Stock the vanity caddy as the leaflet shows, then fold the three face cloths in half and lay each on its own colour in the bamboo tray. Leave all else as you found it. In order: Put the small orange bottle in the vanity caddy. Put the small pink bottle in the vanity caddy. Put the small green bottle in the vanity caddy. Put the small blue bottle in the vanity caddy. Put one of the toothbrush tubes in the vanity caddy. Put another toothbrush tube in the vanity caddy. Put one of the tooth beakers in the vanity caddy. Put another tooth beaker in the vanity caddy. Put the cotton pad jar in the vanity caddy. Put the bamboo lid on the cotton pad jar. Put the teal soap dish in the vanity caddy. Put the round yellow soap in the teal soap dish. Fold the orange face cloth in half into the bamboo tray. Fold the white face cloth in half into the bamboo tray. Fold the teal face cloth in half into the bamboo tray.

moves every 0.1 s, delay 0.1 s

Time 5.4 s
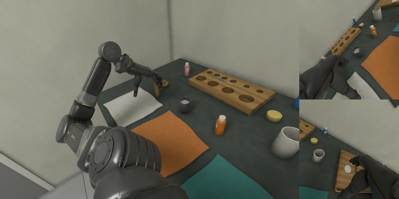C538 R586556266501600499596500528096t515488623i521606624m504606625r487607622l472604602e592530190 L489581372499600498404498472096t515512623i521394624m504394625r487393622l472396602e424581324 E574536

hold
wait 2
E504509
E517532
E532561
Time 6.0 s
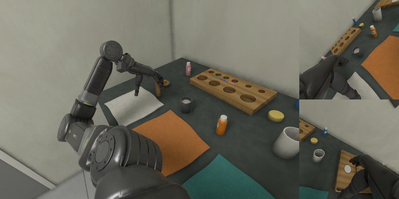C540 R587556265501600499597500526096t515488623i521606624m504606625r487607622l472604602e592529189 L492580373499600498404498474096t515512623i521394624m504394625r487393622l472396602e426580326 E576538

E542580
E540577
E528554
hold
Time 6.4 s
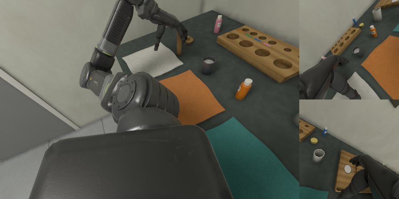C555 R593550256501600499600500510096t515488623i521606624m504606625r487607622l472604602e586523181 L517574378498600498401498489096t515512623i521394624m504394625r487393622l472396602e444574342 E585555

hold
hold
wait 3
R500498499 L500498499
R499494499e496489499 L500494499e503500502
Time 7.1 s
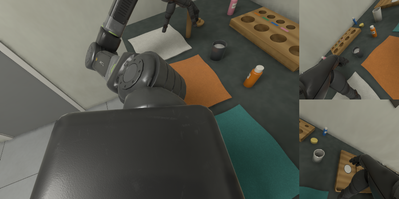C557 R593549255501600499600500508096t515488623i521606624m504606625r487607622l472604602e585522180 L520574378498600498400498491096t515512623i521394624m504394625r487393622l472396602e446574344 E586557

R499487499e492477497 L499487499e506498503
R499478499500500499500e488466495 L499480499500500499500e507492504
R499473499e487462496 L499474499e506486505
R499470498e487462497 L499470499e508483507
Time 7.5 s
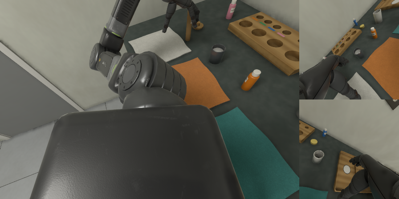C557 R597549255501600499600499508096t515488623i521606624m504606625r487607622l472604602e584516178 L523574379499600498400499491096t515512623i521394624m504394625r487393622l472396602e453577346 E586557

R500470498e488464498 L500469499e508481507
R501474499e489468498 L501473499e505481505
R501479499e492473499 L501478499e504483503
R501480499e492474499 L501478499e504483503
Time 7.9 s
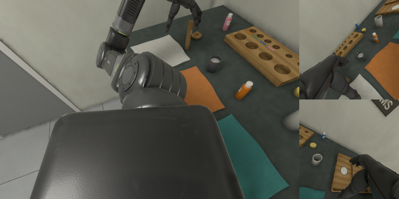C558 R602547255501600498600499508096t515488623i521606624m504606625r487607622l472604602e585513177 L528572379499600498400499491096t515512623i521394624m504394625r487393622l472396602e461579349 E586557

R502480499e493475499 L502479499e504484502
R502479499e493475500 L502478499e505483503
R502480499e494476500 L501479499e506484502
R501483499e495477500 L501482499e506486501
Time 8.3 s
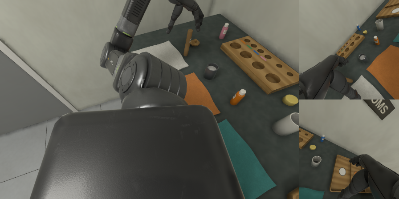C558 R606548256501600498600499508096t515488623i521606624m504606625r487607622l472604602e586512177 L533573379499600498400499492096t515512623i521394624m504394625r487393622l472396602e467582351 E586557

R502488499e496480500 L501487499500500501500e506490499
R502496499500500501500e498488500 Le507497499
L501498499
hold
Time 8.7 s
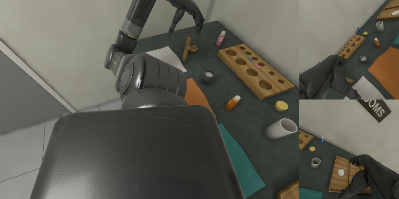C558 R609551256501600498600500508096t515488623i521606624m504606625r487607622l472604602e588513176 L535576380498600498400498492096t515512623i521394624m504394625r487393622l472396602e472586350 E586557

hold
hold
hold
R500499498501501500500
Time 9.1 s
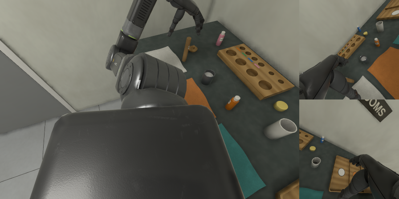C558 R609551256501600498600500508096t515488623i521606624m504606625r487607622l472604602e588513176 L535576380498600498400498492096t515512623i521394624m504394625r487393622l472396602e472586351 E586557

R500500498503501502500
R499501498504502504500e500500496
R498503497506504506500e499499494
R496503497509505508500e500500490
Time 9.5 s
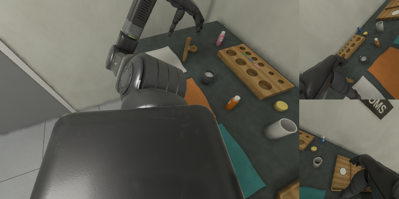C558 R608552256496600504600504505096t515488623i521606624m504606625r487607622l472604602e587513174 L535575380498600498400498492096t515512623i521394624m504394625r487393622l472396602e472586351 E586557

R495504496511507511500e500502486
R493503496514508513500e500502484
R492504495515511516500e500504481
R490501496517513519500e499503478
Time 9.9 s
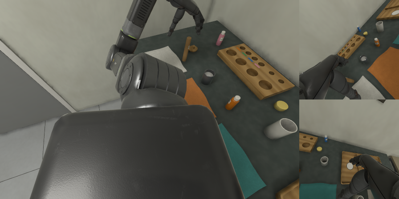C558 R604554255480595523597522495096t515488623i521606624m504606625r487607622l472604602e588514167 L535575380498600498400498492096t515512623i521394624m504394625r487393622l472396602e472586351 E586557

R489500495519515521500e498504476
R488496495521518524500e496506472
R488492494522520527500e495507470
R489488494523523530500e494508469
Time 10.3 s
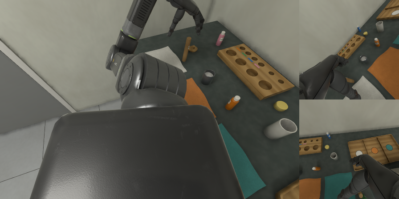C558 R597552255461573556581556484096t515488623i521606624m504606625r487607622l472604602e586516156 L535575380498600498400498492096t515512623i521394624m504394625r487393622l472396602e472586351 E586557

R490482493523525533500e492507467
R492479490524527537500e490509465
R496474488524529541500e487510463
R501470485525531544500e484512462
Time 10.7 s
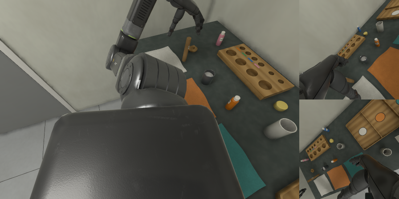C558 R593543254463528589535593486096t515488623i521606624m504606625r487607622l472604602e582520141 L535576380498600498400498492096t515512623i521394624m504394625r487393622l472396602e472586351 E586557

R507467481525532548500e482514462
R513463475525532551500e479514461 L501498499
R519463469525532555500e476514462
R524467463526531558500e473516463
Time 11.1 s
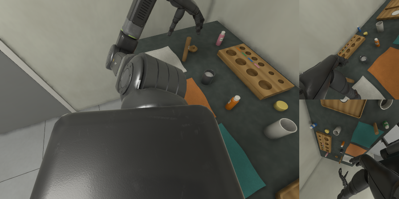C558 R599525247507481598465591520096t515488623i521606624m504606625r487607622l472604602e574525125 L535575380498600498400498492096t515512623i521394624m504394625r487393622l472396602e472586351 E586557

R530471456528531560500e470517464
R533475448530530562500e466517465
R535482441532528564500e463516467
R535491435534526566500
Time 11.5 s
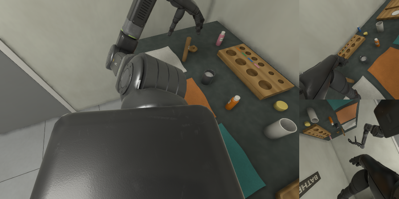C558 R612514229560477576431532564096t515488623i521606624m504606625r487607622l472604602e564530114 L535575380498600498400498492096t515512623i521394624m504394625r487393622l472396602e472586351 E586557

R533499431537524566500
R529510428540523565500
R524518426542523562500
R519524424543524559500
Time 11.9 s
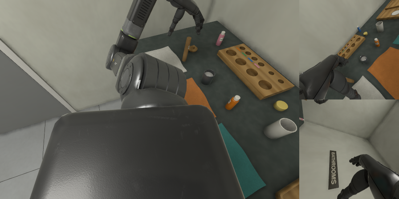C558 R629518195586524545482431570096t515488623i521606624m504606625r487607622l472604602e542539100 L535575380498600498400498492096t515512623i521394624m504394625r487393622l472396602e472586351 E586557

R513530424542525554500
R507533426538526547500
R501536426532527541500
R495537430522526535500
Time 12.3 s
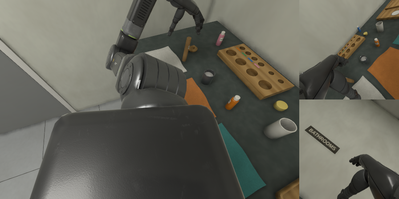C558 R632534163571558539556419518096t515488623i521606624m504606625r487607622l472604602e524544095 L535575380498600498400498492096t515512623i521394624m504394625r487393622l472396602e472586351 E586557

R488537433512524532500
R480534439502519529500
R472530446495512527500
R466525456489505524500
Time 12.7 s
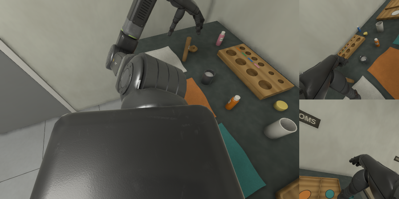C558 R623550137551582527586449492096t515488623i521606624m504606625r487607622l472604602e510547094 L536575380498600498400498492096t515512623i521394624m504394625r487393622l472396602e472586352 E586557

R464519465487498521500
R464513473487493519500
R465508479488490516500
R466504484489487513500
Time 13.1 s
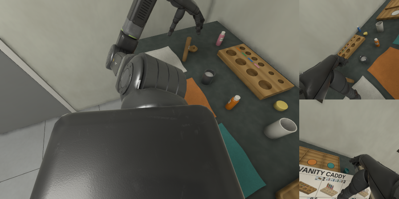C558 R607557124526596514596473505096t515488623i521606624m504606625r487607622l472604602e503548095 L536575380498600498400498492096t515512623i521394624m504394625r487393622l472396602e472586352 E586557

R467502488490486512500e487497502
R469500491492485510500e489496502 Le498499499
R471498493493485508500e490497502
R473498494494485507500e492500502
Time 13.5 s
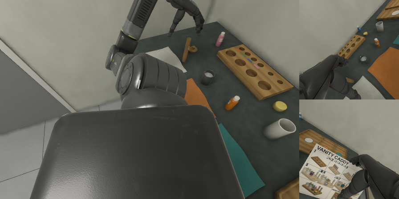C558 R593558120510599505595488528096t515488623i521606624m504606625r487607622l472604602e498547096 L536576380498600498400498492096t515512623i521394624m504394625r487393622l472396602e472586351 E586557

R476496496495486506500e493500501
R479497497497487505500e493499502
R482496497498488504500
R484497498498490503500
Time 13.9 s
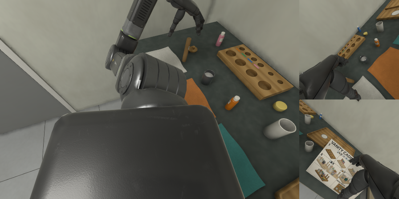C558 R583556118503600501589497546096t515488623i521606624m504606625r487607622l472604602e495547096 L536575380498600498400498492096t515512623i521394624m504394625r487393622l472396602e472586352 E586557

R488496499498492502500
R491498499499494502500
R495498499499496501500
hold
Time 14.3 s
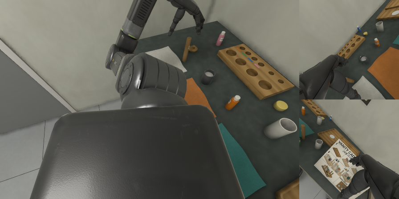C558 R579555118501600499584499553096t515488623i521606624m504606625r487607622l472604602e494547096 L536575380498600498400498492096t515512623i521394624m504394625r487393622l472396602e472585352 E586557

R500499500
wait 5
R502500500
R503500500
hold
hold
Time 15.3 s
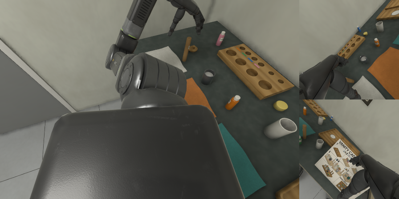C558 R579555118501600499584499554096t515488623i521606624m504606625r487607622l472604602e495547096 L536575380498600498400498492096t515512623i521394624m504394625r487393622l472396602e472585352 E586557

hold
E496499
E481498
E458496
E430493
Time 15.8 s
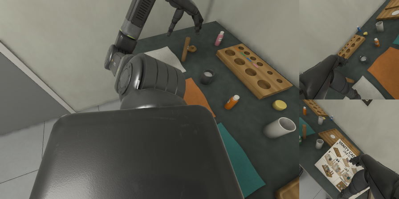C557 R583555121501600499582499557096t515488623i521606624m504606625r487607622l472604602e499547096 L530575381498600498401498488096t515512623i521394624m504394625r487393622l472396602e468586350 E584557

E402490
E376488
E355486
E339484
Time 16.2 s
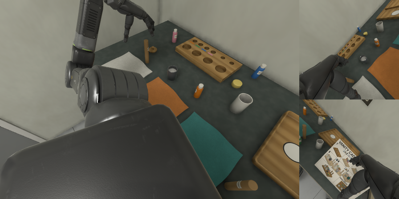C556 R621555161502600500552499585096t515488623i521606624m504606625r487607622l472604602e554547105 L468576378499600498414498449096t515512623i521394624m504394625r487393622l472396602e423586325 E560555

E328483
E323483
E325483
E333484
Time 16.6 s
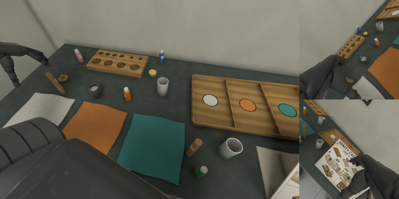C553 R638556254501600501483499599096t515488623i521606624m504606625r487607622l472604602e625548168 L380577316501600498469498405096t515512623i521394624m504394625r487393622l472396602e381587247 E519551

E346485
E365487
E390489
E418492
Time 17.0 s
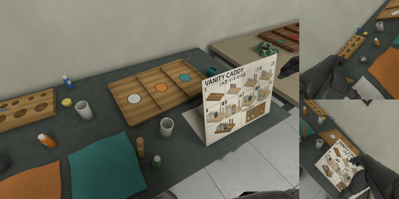C549 R596558328501600501427499569096t515488623i521606624m504606625r487607622l472604602e638550251 L352578223502600499532498405096t515512623i521394624m504394625r487393622l472396602e395588168 E482547

E448495
hold
hold
hold
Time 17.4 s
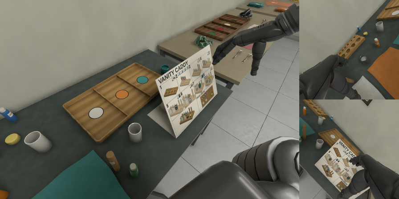C548 R571558346500600502414499550096t515488623i521606624m504606625r487607622l472604602e629550281 L357578188502600499553498415096t515512623i521394624m504394625r487393622l472396602e412589145 E469546

hold
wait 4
L499500503
L498501506501499499500
L496502510502499498500e497504506
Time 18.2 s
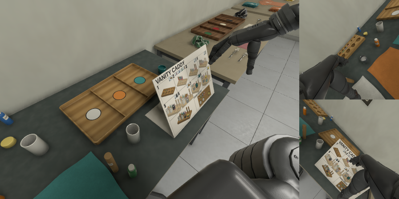C548 R570558346500600502413499550096t515488623i521606624m504606625r487607622l472604602e629550282 L358579188503600499553498415096t515512623i521394624m504394625r487393622l472396602e412589144 E468546

L495504513503498497500e495506508
L495504517504498496500e494506509
L494505520505498495500e493506509
L493504524506498495500e492505511
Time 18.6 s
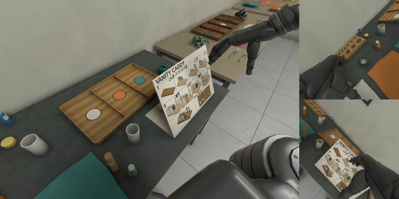C548 R570558346500600502413500550096t515488623i521606624m504606625r487607622l472604602e629550282 L356580194507600505556500417096t515512623i521394624m504394625r487393622l472396602e409591148 E468546

L493506527506497494500e491506513
L492505531506497494500e490506515
L492505534506496493500e489506517
L492504537506496492500e488505518
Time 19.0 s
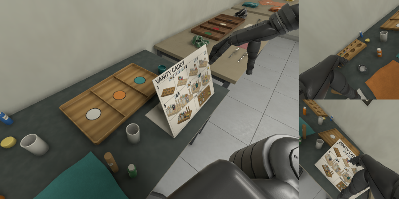C548 R570558346500600502413499550096t515488623i521606624m504606625r487607622l472604602e629550281 L353583205515598513559502419096t515512623i521394624m504394625r487393622l472396602e405593154 E468546

L493504541507496492500e487505520
L494502544507496492500e486504521
L495500546506496492500e485503523
L495498547505496492500e484501524
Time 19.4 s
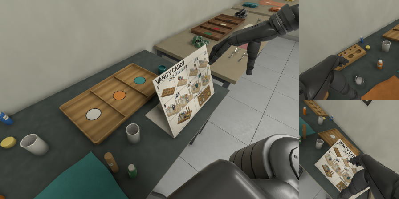C548 R571558346500600502413500550096t515488623i521606624m504606625r487607622l472604602e629550281 L351584222526594523563501423096t515512623i521394624m504394625r487393622l472396602e399594162 E468546

L497496549505496493500e484500526
L500495551504497493500e485499527
L503494553504499494500e485499529
L507495554503500495500e486499531
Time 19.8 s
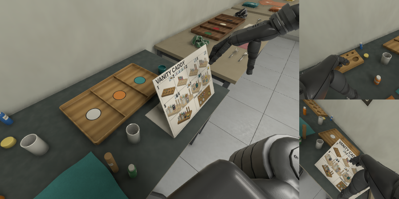C548 R571558346500600502413499550096t515488623i521606624m504606625r487607622l472604602e629550281 L351582243535589530567499426096t515512623i521394624m504394625r487393622l472396602e392593173 E468546

L512497556503502496500e488501534
L518498561504505496500e490502537
L524500564504508496500e492502539
L530501567504511496500e494502541
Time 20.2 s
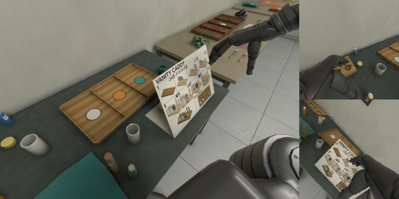C548 R571558346500600502413500550096t515488623i521606624m504606625r487607622l472604602e629550281 L356581266542585531563498422096t515512623i521394624m504394625r487393622l472396602e387593188 E468546

L536501568504512497500e496501544
L543501569504514497500e497500545
L549498568504515498500e498496546
L553496564503515499500e499492546
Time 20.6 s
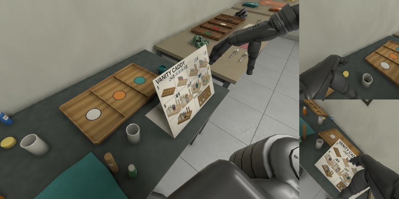C548 R571558346500600502413500550096t515488623i521606624m504606625r487607622l472604602e629550281 L372581293551582526548499412096t515512623i521394624m504394625r487393622l472396602e385591206 E468546

L556493560502515501500e501488546
L558493555502515503500e502484544
L559492550501514504500e502481542
L558492545501513506500e503478541
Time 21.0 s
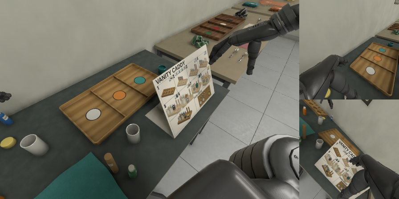C548 R571558346500600501413500550096t515488623i521606624m504606625r487607622l472604602e629550280 L395579317554583517528501404096t515512623i521394624m504394625r487393622l472396602e385585224 E468546

L557493540501513507500e504476539
R499498499 L555494534500512508500e506474536
L552496529500511509500e507473534
L547497524500510510500e507471531
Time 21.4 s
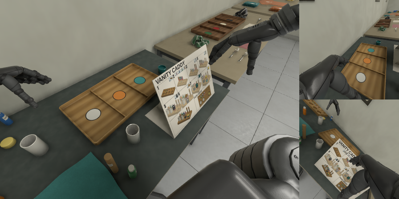C548 R571558346500600501413500550096t515488623i521606624m504606625r487607622l472604602e629550280 L418577333547588507510502401096t515512623i521394624m504394625r487393622l472396602e387574239 E468546

L542499520500510511500e508471528
L538500517500508511500e509470525
L533501515500507511500e510471522
L527503512499506511500e510472520
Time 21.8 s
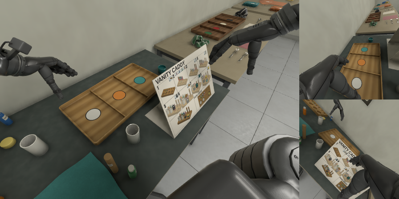C548 R570558346500600501413499550096t515488623i521606624m504606625r487607622l472604602e629550280 L434577341533595501497502400096t515512623i521394624m504394625r487393622l472396602e390562250 E468546

L521503510500505511500e510474517
L517503508500504511500e509475514
L513502507500503510500e509476512
L510503506500503509500e509480511
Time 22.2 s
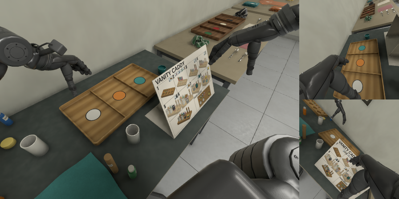C548 R570558346500600501413500550096t515488623i521606624m504606625r487607622l472604602e629550280 L442579346517599498490500401096t515512623i521394624m504394625r487393622l472396602e394552256 E468546

L507501506501502508500e508481509
L505502504501502507500e507484507
L503501503500501506500e506487505
L501500502500501505500e506489505
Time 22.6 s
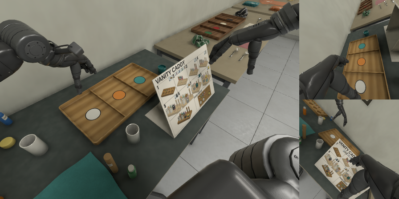C548 R570558346500600501413499550096t515488623i521606624m504606625r487607622l472604602e629550280 L445579348506600498487499401096t515512623i521394624m504394625r487393622l472396602e397544259 E468546

L500501501500501504500e504492503
L500499501e503494502
hold
hold
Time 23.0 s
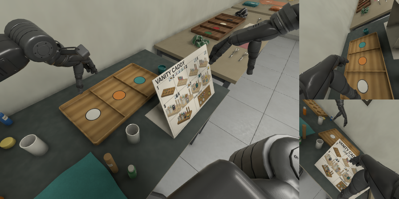C548 R570558346500600501413500550096t515488623i521606624m504606625r487607622l472604602e629550280 L445580349501600498486498401096t515512623i521394624m504394625r487393622l472396602e398542260 E468546

L499500499
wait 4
L499499499
hold
hold
L499499499 B500501500
B498505502
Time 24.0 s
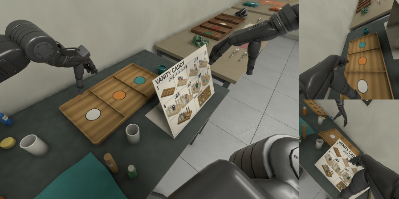C548 R570558346500600501413500550096t515488623i521606624m504606625r487607622l472604602e629550280 L445580349501600498486498401096t515512623i521394624m504394625r487393622l472396602e398543259 E468546

B494513506
B489522510
B484531513
L497497495 B480539516
